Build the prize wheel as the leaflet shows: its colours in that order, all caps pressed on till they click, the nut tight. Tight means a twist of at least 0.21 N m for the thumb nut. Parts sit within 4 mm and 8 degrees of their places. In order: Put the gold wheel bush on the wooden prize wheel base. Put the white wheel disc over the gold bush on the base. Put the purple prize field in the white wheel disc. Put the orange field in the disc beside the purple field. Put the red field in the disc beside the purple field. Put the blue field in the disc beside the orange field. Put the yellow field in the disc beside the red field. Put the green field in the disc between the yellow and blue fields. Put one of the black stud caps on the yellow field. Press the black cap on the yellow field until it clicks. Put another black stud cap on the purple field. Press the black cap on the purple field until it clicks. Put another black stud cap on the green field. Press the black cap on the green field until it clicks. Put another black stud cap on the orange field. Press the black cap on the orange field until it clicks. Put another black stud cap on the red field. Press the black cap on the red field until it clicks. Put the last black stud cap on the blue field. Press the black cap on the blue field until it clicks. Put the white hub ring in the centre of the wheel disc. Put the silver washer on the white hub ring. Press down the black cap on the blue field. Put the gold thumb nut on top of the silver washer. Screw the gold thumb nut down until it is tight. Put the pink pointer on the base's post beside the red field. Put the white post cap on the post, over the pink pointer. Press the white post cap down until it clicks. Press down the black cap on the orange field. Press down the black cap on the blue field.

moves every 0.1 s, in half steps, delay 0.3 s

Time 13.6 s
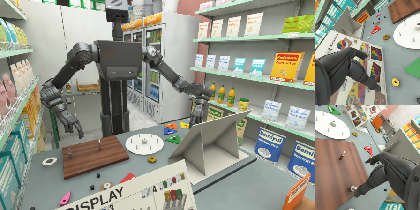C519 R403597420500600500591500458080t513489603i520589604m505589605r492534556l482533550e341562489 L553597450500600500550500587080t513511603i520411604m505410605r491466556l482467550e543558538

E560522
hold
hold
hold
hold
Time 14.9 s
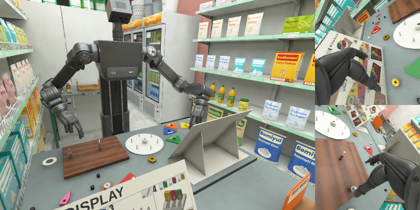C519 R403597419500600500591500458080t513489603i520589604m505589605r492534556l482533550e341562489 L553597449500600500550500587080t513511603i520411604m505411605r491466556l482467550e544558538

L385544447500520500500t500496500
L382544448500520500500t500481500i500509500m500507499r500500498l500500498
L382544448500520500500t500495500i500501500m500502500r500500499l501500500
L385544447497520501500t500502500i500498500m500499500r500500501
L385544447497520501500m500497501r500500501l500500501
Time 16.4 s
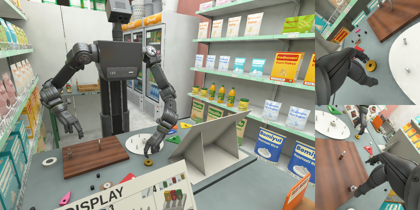C519 R402597419500600500591500458080t513489603i520589604m505589605r492534556l482533550e341562489 L497623422501600500576499565058t513496605i520425606m505425606r492466556l482467550e520569508

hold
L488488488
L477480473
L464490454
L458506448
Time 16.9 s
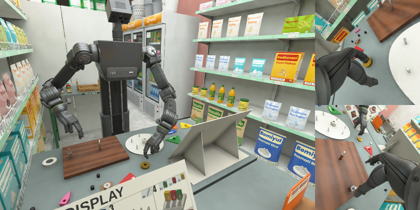C519 R403597419500600500591500458080t513489603i520589604m505589605r492534556l482533550e341562489 L497624422501600500576500565058t513496605i520425606m505425606r492466556l482467550e519569508

L469512459
L483508478500500500500
hold
hold
hold
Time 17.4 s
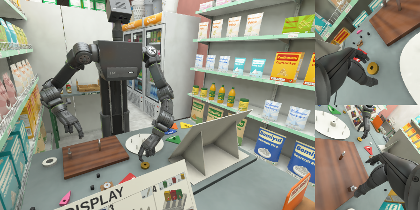C519 R402597419500600500591500458080t513489603i520589604m505589605r492534556l482533550e341562489 L490623414500600500576500565058t513496605i520425606m505425606r492466556l482467550e514567500

L499498502
hold
hold
hold
hold
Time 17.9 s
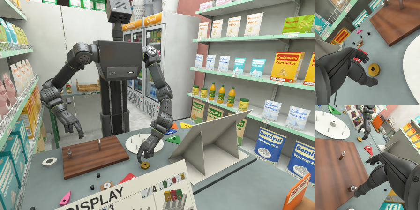C519 R403597419500600500591500458080t513489603i520589604m505589605r492534556l482533550e341562489 L490624413500600500576500565058t513496605i520425606m505425606r492466556l482467550e513566498

hold
hold
L502500504
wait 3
L498510496t500498500i500502500m500503500
L493522492t500496500i500504500m500505500
L492528491t500496500
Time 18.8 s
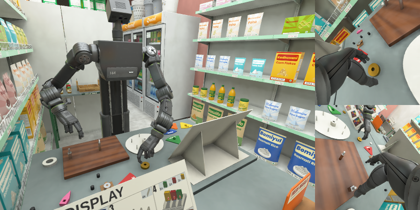C519 R402597419500600500591500458080t513489603i520589604m505589605r492534556l482533550e341562489 L490624413500600500576500565058t513496605i520425606m505425606r492466556l482467550e513566498

L494530494t500496500i500504500m500505500
L498526496t500496500i500504500m500505500
L500522500t500496500i500504500m500506500
L502516501t500496500i500504500m500506500
L499510502t500496500i500505500m500501500
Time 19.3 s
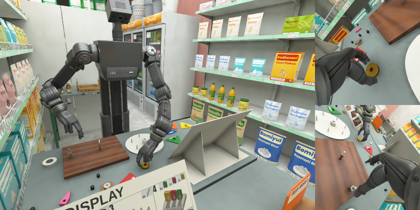C519 R402597419500600500591500458080t513489603i520589604m505589605r492534556l482533550e341562489 L489628411500600501576499565050t513492605i520429606m505430606r492466556l482467550e510566496

Lt500496500i500505500
L501502503t500501500i500506500
Lt500499500i500501500m500502500
Lt500494499i500503499m500504499r500500499l501500499
Lt501489498i500504499m500506498r500500497l501500498
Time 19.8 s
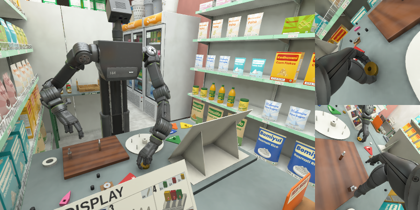C519 R403597419500600500591500458080t513489603i520589604m505589605r492534556l482533550e341562489 L489632411500600500576500565040t513488605i520437606m505435606r492466556l482467550e508565494

Lt501492499i500503499m500504499
Lt501492499i500504499m500504499l501500498
L501496503r500500498l500500498
L501492503r500500498l500500498
L498482503r500500498l500500498
L492462507
L478442510i499504500r500499498l500499498
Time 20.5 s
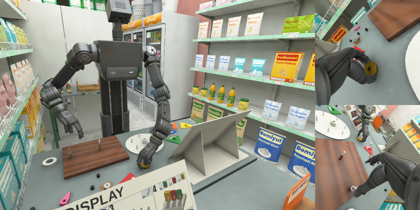C519 R403597419500600500591500458080t513489603i520589604m505589605r492534556l482533550e341562489 L489632411500600500576500565037t513487604i520437605m505437605r492466553l483467548e508565494

L445436523
L411440538t501491499i499505500m500505499r500499498
L384446548t501490499i499506499r500499498l500499499
L372450553t501489499l500499499
L369452554l500499499
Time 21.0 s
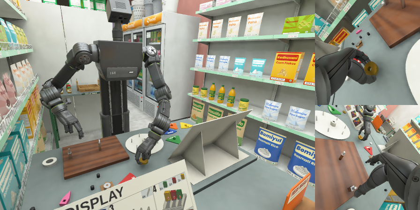C519 R403597419500600500591500458080t513489603i520589604m505589605r492534556l482533550e341562489 L487626412501600500576499565037t513487604i520437605m505437605r492466550l482467545e511567498

L369452554r500499499e470516515
L369452554t500489498e477508503
L367452554e484498488
L367452554e475498483
L371454555e473492475
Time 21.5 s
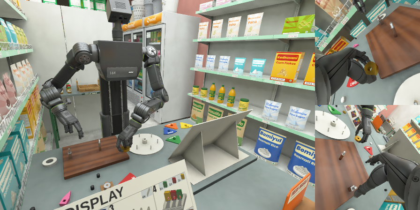C519 R402597419500600500591500458080t513489603i520589604m505589605r492534556l482533550e341562489 L460614422501600500576499565037t513487605i520437605m505437605r492465548l482465543e506573504

L386458549e467492476
L404464541e471490474
L437476528e482492480
L468486516
hold
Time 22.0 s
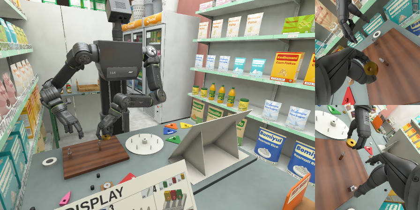C519 R402597419500600500591500458080t513489603i520589604m505589605r492534556l482533550e341562489 L434605432501600500576499565036t513487604i520437605m505437605r492464547l482465543e501572501

hold
hold
hold
hold
hold
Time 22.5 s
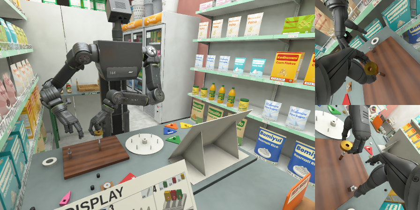C519 R403597419500600500591500458080t513489603i520589604m505589605r492534556l482533550e341562489 L426602435500600500576499565036t513487604i520437605m505437605r492464547l482465543e499571498

hold
L502514501e507494495
L500530500e512492491
L501542498e510494494
L501544498
L502544501
L501540503
L501530503
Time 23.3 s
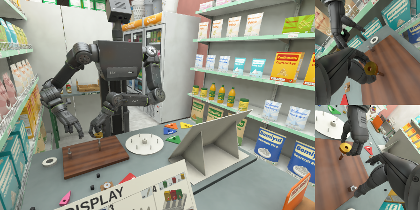C519 R402597419500600500591500458080t513489603i520589604m505589605r492534556l482533550e341562489 L426605435500600500576499565036t513487604i520437605m505437605r492464547l482465543e500570498

L502518501
L502510501
L502504504
L501502505
L499500506
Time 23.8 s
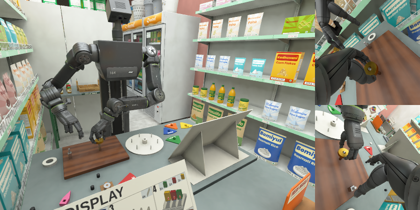C519 R402597419500600500591500458080t513489603i520589604m505589605r492534556l482533550e341562489 L426614434500600500576499565036t513487604i520437605m505437605r492464547l482465543e499571499

L498500503
L497500501
L500500500
L500500500
L502504501
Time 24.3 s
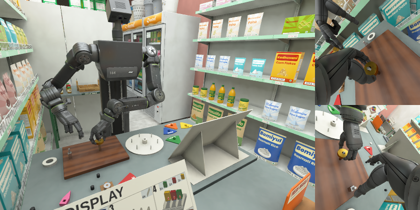C519 R403597419500600500591500458080t513489603i520589604m505589605r492534556l482533550e341562489 L426615435500600500576499565036t513487604i520437605m505437605r492464547l482465543e499571499

L502506504
hold
hold
L501500503
hold
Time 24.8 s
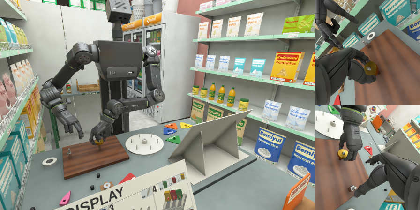C519 R403597419500600500591500458080t513489603i520589604m505589605r492534556l482533550e341562489 L426616434500600500576499565037t513487604i520437605m505437605r492464547l482465543e499571499

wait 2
L501512503
L501528503e502496497
L501542503e506490490
L501544503e507486483
L501540503e507488483
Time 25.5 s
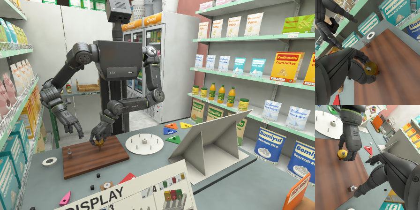C519 R402597419500600500591500458080t513489603i520589604m505589605r492534556l482533550e341562489 L426617434500600500576500565037t513487604i520437605m505437605r492464547l482465543e499572499

L501532503e504490486
L502520501
hold
hold
hold
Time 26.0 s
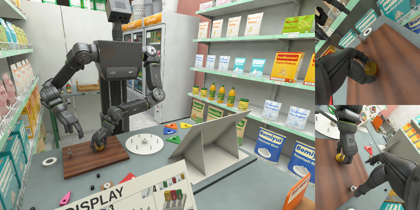C519 R403597419500600500591500458080t513489603i520589604m505589605r492534556l482533550e341562489 L426625434501600500576499565037t513487604i520437605m505437605r492464547l482465543e500570497

hold
L501498503t500495500i500503500m500503500
L501496503t500501500i500501500m500501500
L501492503i500499500m500499500
L501484503t500501500i500498500m500498500
L501460503500494500500t500501500i500497500m500497500
L502432504500484500500t500502500i500497500m500497500
L512404507499468502500t500504500i500494500m500494500r500500501l500500501
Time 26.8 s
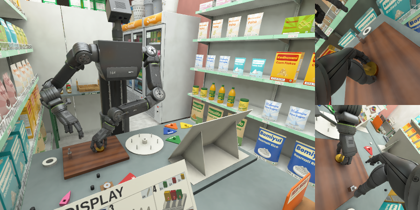C519 R402597419500600500591500458080t513489603i520589604m505589605r492534556l482533550e341562489 L426627434500600500576500565038t513488605i520437606m505437606r492464547l482465543e500569496

L529394514500452500500t500503500r500503503l500502504
L563420527500442500500r500502505l500501503
L594456541500436500500r500501503l501502503
L619490551500440500500r500500502l501501503
L631506558500444500500r500500502l501501503e570518594
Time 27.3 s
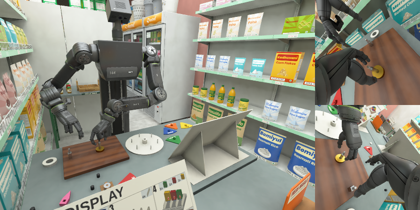C519 R402597419500600500591500458080t513489603i520589604m505589605r492534556l482533550e341562489 L428613435500600500566500575048t513492604i520431606m505431606r492465549l482465544e503570498

L634512560501446498500r500501502
L636514561501444498500r500500502
L636516561501442498500r500500502
L636516561499442497500
L636516561499442497500e551488599
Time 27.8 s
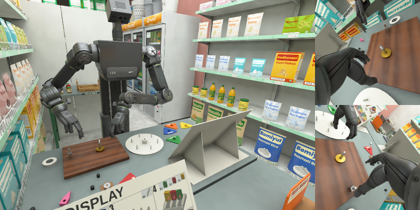C519 R403597419500600500591500458080t513489603i520589604m505589605r492534556l482533550e341562489 L450608444499600500531500595050t513492604i520429605m505430606r492466553l482468549e515574515

L636516561501442498500e549480595
L636516561501442498500e546474592
L636518561501442498500e541470589
L636516561501444498500e540466583
L636516561501444498500e536464577
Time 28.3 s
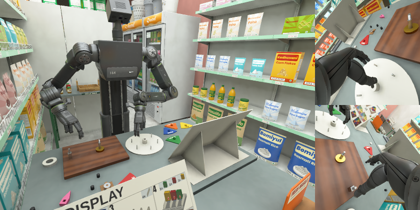C519 R402597419500600500591500458080t513489603i520589604m505589605r492534556l482533550e341562489 L477611455499600500491500600050t513492604i520429605m505430606r492467555l482467550e526573535

L636516561501442498500e535460571
L636516561501442498500
L637516559501442498500
L637516559499442497500
L635516558499442497500
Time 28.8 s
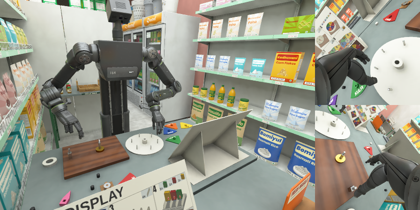C519 R403597419500600500591500458080t513489603i520589604m505589605r492534556l482533550e341562489 L504615467499600500453499588050t513492604i520429605m505430606r492467555l482467550e534566552

L635514558501442498500e523458539
L635514558501442498500e524458530
L634514560501442498500
L634514560501442498500
L634514560501444498500
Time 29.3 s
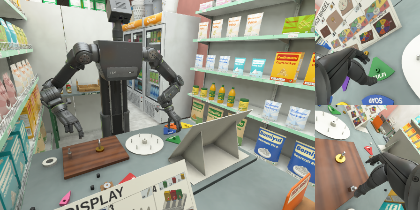C519 R403597420500600500591500458080t513489603i520589604m505589605r492534556l482533550e341562489 L532618478499600500422500563050t513492604i520429605m505430606r492467555l482467550e539558563

L634514560501444498500
L632514556501444498500
L618512552501448498500e511488497
L598510543501458498500
L564506530501472498500
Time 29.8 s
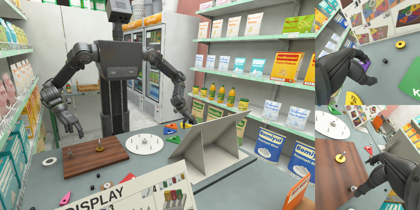C519 R403597420500600500591500458080t513489603i520589604m505589605r492534556l482533550e341562489 L559621490499600500404499527050t513492604i520429605m505430606r492467555l482467550e543551568

hold
hold
hold
hold
hold
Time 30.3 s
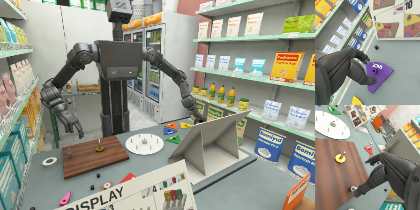C519 R403597420500600500591500458080t513489603i520589604m505589605r492534556l482533550e341562489 L577623498500600500400500501050t513492604i520429605m505430606r492467555l482467550e545549567

hold
hold
L498498499
L497498498
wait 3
R526506515t500503501i500495501m500497500e492492491 L499500502
R555512529500498500500t500508501i500489501m500492500e496496486
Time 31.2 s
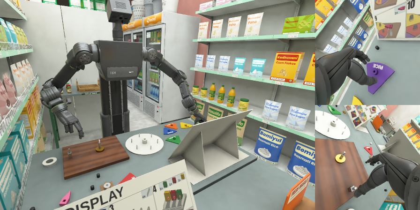C519 R403597420500600500591500458080t513489603i520589604m505589605r492534556l482533550e341562489 L577623497500600501400500500050t513492604i520429605m505430606r492467555l482467550e545549567

R583520544t500512501i500486501m500488500e516514488
R603524553500496500500t500511500i500488500m500488500e540536495
R615524560t500511500i500490500m500488500e559552502
R621526563498496499500t500505500i500496500m500495500e572558507
R622526564499496497500t500507500i500497500m500495500e581558512
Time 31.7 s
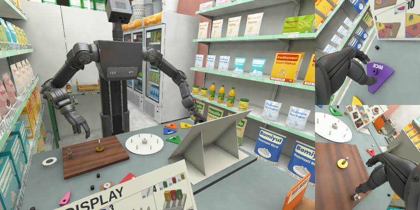C519 R412599424499600500591501459066t513499605i520576606m505580605r492534556l482533550e341562487 L577623497500600501400500500050t513492604i520429605m505430606r492467555l482467550e545549567

R621526563499496497500t500506500i500498500m500498500e588556516
R621526563499496497500t501519498i500491499m500491499r500500498l500501498e593552519
R621528563t500503500i500499500m500498500r500499500l500501500e595546523
R621532563501496498500t500497500r500500501e598540527
R621534563501496498500r500500501l500500501e595532523
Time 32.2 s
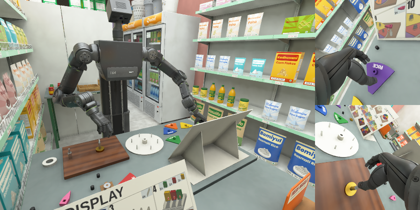C519 R436605436499600500592500461047t513510604i520569606m505570605r492534555l482533550e355573488 L577623497500600501400500500050t513492604i520429605m505430606r492467555l482467550e545549567

R619534562501494498500e581524501
R619534562e565518471
R617536561498496499500e559514451
R614536559498496499500e560512440
R601532554e559508439
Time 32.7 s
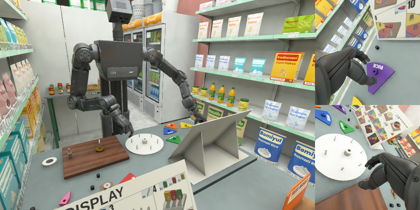C519 R461612449500600500593501464045t513510604i520568606m505569605r492534556l482533550e374581492 L577623498500600501400500500050t513492604i520429605m505430606r492467555l482467550e545549567

R582528546e551504444
R552518530501498498500e533500459
hold
hold
hold
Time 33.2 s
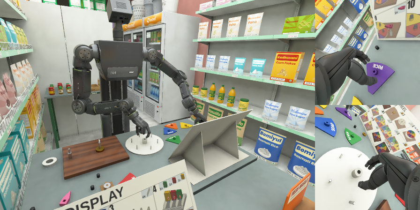C519 R481619459499600499594501465045t513510604i520568606m505569605r492534556l482533550e387584482 L577623497500600501400500500050t513492604i520429605m505430606r492467555l482467550e545549567

hold
hold
hold
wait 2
R496500500
hold
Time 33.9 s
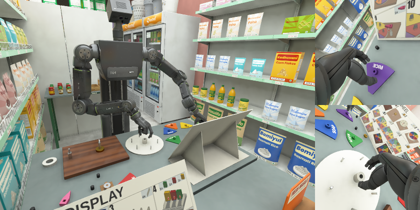C519 R485620461500600500594500466045t513510604i520568606m505569605r492534556l482533550e389584479 L577623498500600501400500500050t513492604i520429605m505430606r492467555l482467550e544549567

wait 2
R496516500t500504500i500497500m500497500e495498485
R496530500t500506500i500495500m500495500e492496474
R494538499m500495500e492496477
R496538500t500505500i500495500m500495500
R497528501t500504500i500494500m500495500
R497520501t500504500m500495500
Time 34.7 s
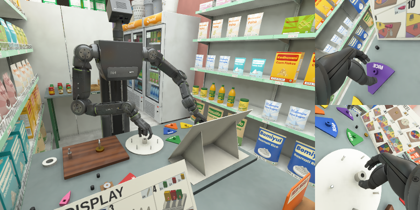C519 R484623461500600500594500466038t513514604i520565606m505565605r492534556l482533550e388583477 L577623498500600501400500500050t513492604i520429605m505430606r492467555l482467550e545549567

Rt500504500i500494500m500495500
R497506501t500504500i500494500m500495500
Rt500504500i500499500m500495500
Rt500502499i500497499m500499499
Rt500509498i499494498m500496498r500500498l500500499
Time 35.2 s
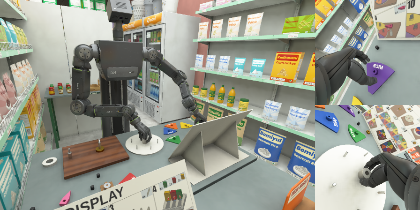C519 R484628461500600500594500466026t513520605i520558606m505558605r492534556l482533550e388583476 L577623498500600501400500500050t513492604i520429605m505430606r492467555l482467550e544549567

Rt501516495i499491497m500493497l501500498
Rt501517495i499490497m500492497r500500497
Rt501517495m500492497l501500498
Rr500500498l500500498
R497498501r500500498l500500498
R497492501r500500498l500500498
R496482500
R494460499500496500500r500500498l500500498
R485436494500490500500
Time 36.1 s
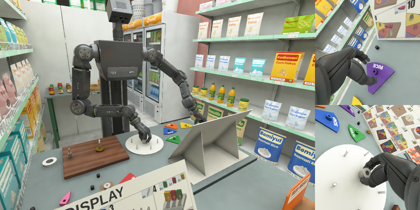C519 R484628461500600500594500466022t513522604i520556605m505557605r492534551l482533547e387583476 L577623498500600501400500500050t513492604i520429605m505430606r492467555l482467550e545549567

R455420481500484500500
R424416467501478498500r500501498l500501498
R398420457500474500500
R385422451500470500500
R380430448500468500500
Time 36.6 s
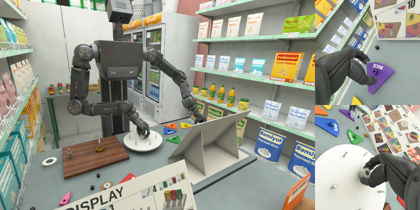C519 R480618459500600500596500471022t513522604i521556605m506557605r492533549l482533544e385582473 L577623498500600501400500500050t513492604i520429605m505430606r492467555l482467550e545549567

R376440446500468500500t502516495r499501499l500501500
R373456444500468500500
R368470444500468500500
R366482443500470500500
R367490443500470500500
